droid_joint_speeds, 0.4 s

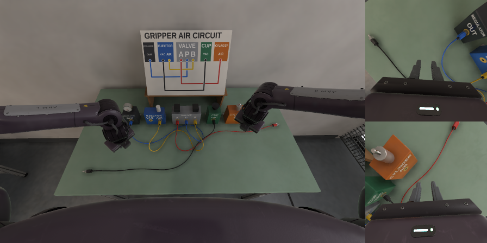R joints 96 50 -124 101 -60 -22 0, 506 -312 103, 26 -22 -94, -66 -75 -1, 25. L joints 87 52 -117 113 -70 -32 22, 424 282 89, 23 26 -94, 77 -64 1, 26. Torso joints 849. Base. Head 0 56. Camera 128 -1 708, 56 0 -83, 0 -100 0

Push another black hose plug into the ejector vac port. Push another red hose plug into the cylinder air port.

[-0.13, 0.09, 0.01, -0.76, 0.00, 0.31, 0.16, 0.77, -0.10, 0.50, -0.03, 0.05, -0.11, 0.00, 0.63, 0.76, 0.006, 0.000, 0.000, 0.000, 0.00, 0.00]
